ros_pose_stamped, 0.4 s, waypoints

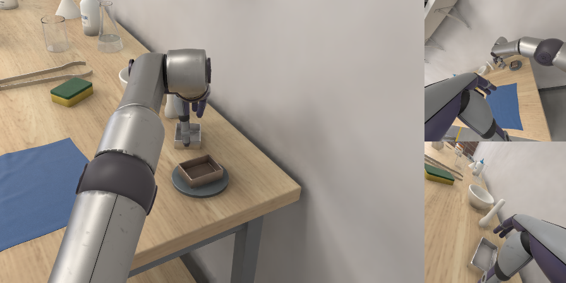R 785 -360 54, 14 -4 -99, 99 -5 14, 100, tips 16 -7 137, 28 110 138, 5 110 138, -11 31 88. L 391 -28 286, 0 0 -100, -86 50 0, 106, tips 17 12 136, 28 -115 137, 6 -116 138, -18 -116 134. Camera -70 -374 606, 82 -4 -58, -2 -100 4
right_pose: {position: {x: 0.7850, y: -0.3599, z: 0.0542}, orientation: {x: 0.725, y: 0.685, z: 0.036, w: 0.061}}
right_gripper: {position: 0.1004}
right_thumb: {thumb_x: 0.0162, thumb_y: -0.0070, thumb_z: 0.1370}
right_index: {index_x: 0.0279, index_y: 0.1100, index_z: 0.1382}
right_middle: {middle_x: 0.0055, middle_y: 0.1098, middle_z: 0.1379}
right_ring: {ring_x: -0.0109, ring_y: 0.0307, ring_z: 0.0880}
left_pose: {position: {x: 0.3913, y: -0.0280, z: 0.2856}, orientation: {x: -0.498, y: 0.867, z: 0.000, w: 0.000}}
left_gripper: {position: 0.1056}
left_thumb: {thumb_x: 0.0165, thumb_y: 0.0121, thumb_z: 0.1358}
left_index: {index_x: 0.0284, index_y: -0.1149, index_z: 0.1373}
left_middle: {middle_x: 0.0055, middle_y: -0.1156, middle_z: 0.1378}
left_ring: {ring_x: -0.0176, ring_y: -0.1160, ring_z: 0.1338}

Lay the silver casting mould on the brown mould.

right_pose: {position: {x: 0.7866, y: -0.3591, z: 0.0230}, orientation: {x: 0.724, y: 0.688, z: 0.019, w: 0.048}}
right_gripper: {position: 0.1003}
right_thumb: {thumb_x: 0.0163, thumb_y: -0.0069, thumb_z: 0.1371}
right_index: {index_x: 0.0276, index_y: 0.1100, index_z: 0.1382}
right_middle: {middle_x: 0.0055, middle_y: 0.1100, middle_z: 0.1379}
right_ring: {ring_x: -0.0108, ring_y: 0.0303, ring_z: 0.0875}
left_pose: {position: {x: 0.3914, y: -0.0280, z: 0.2855}, orientation: {x: -0.498, y: 0.867, z: 0.000, w: 0.000}}
